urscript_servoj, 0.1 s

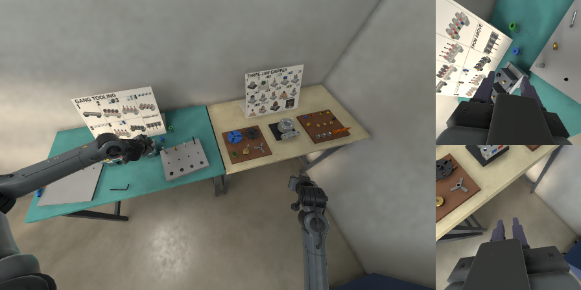R joints -3 12 -3 112 -2 -72 10, 532 -294 984, 61 -11 -79, -4 -99 11, 20. L joints 46 75 -67 108 -42 -49 62, 518 476 1018, 57 33 -75, -43 -66 -62, 58. Torso joints 557. Base. Head 15 60. Camera 225 17 1674, 49 13 -86, 26 -97 0
servoj([-0.0493, 0.2048, -0.0555, 1.9531, -0.0282, -1.2514, 0.1662]) # right
rq_move(200) # right
servoj([0.7953, 1.3046, -1.1753, 1.8828, -0.7378, -0.8522, 1.0740]) # left
rq_move(99) # left
set_torso([0.557])
set_base([0.000, 0.000, 0.0000])
set_head([0.2603, 1.0387])

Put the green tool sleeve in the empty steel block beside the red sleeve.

servoj([-0.0477, 0.2024, -0.0521, 1.9520, -0.0314, -1.2515, 0.1648]) # right
servoj([0.8120, 1.2153, -1.1113, 1.7898, -0.8468, -0.8309, 1.3017]) # left
set_base([0.000, 0.000, 0.0002])
